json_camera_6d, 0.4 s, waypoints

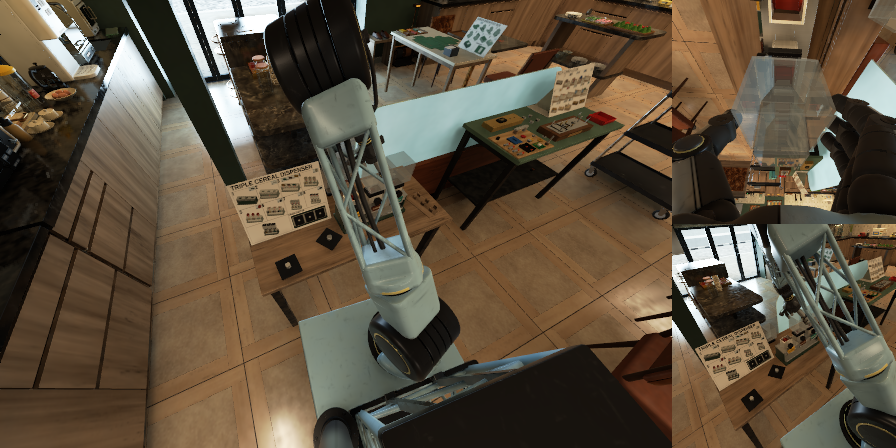R 178 -235 969, 38 39 84, -41 -74 54, 115, tips 0 -70 176, 30 68 178, 0 68 178, -30 68 178. Base. Camera 937, 0 -60 -80
{"arm": {"position": [0.178, -0.235, 0.969], "rotation": [-0.830, 0.544, 0.125, -0.405, -0.741, 0.535], "gripper": 0.115, "thumb": [0.000, -0.070, 0.176], "index": [0.030, 0.068, 0.178], "middle": [0.000, 0.068, 0.178], "ring": [-0.030, 0.068, 0.178]}, "base": [0.000, 0.000, 0.000]}

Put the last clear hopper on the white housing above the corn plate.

{"arm": {"position": [0.178, -0.268, 0.924], "rotation": [-0.830, 0.544, 0.125, -0.405, -0.741, 0.536], "gripper": 0.116, "thumb": [0.000, -0.070, 0.176], "index": [0.030, 0.068, 0.178], "middle": [0.000, 0.068, 0.178], "ring": [-0.030, 0.068, 0.178]}, "base": [0.000, 0.000, 0.000]}
